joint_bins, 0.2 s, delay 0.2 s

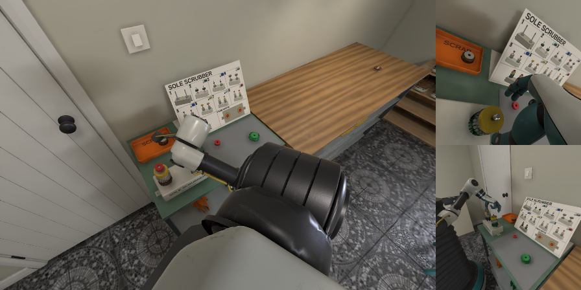R joints -10 26 132 -5 -98 55, 342 -369 200, 0 0 -100, 69 -73 0, 66, tips 15 6 125, 24 87 125, 6 88 126, -10 40 66, -21 39 60. Torso joints 455. Base. Head -57 52. Camera 30 -68 750, 33 -51 -79, -84 -54 0

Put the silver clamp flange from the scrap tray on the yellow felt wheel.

128 128 128 128 128 128 177 128 128 128 128 128 128 128 128 128 128 128 128 128 128 128 128 128 128 128 128 128
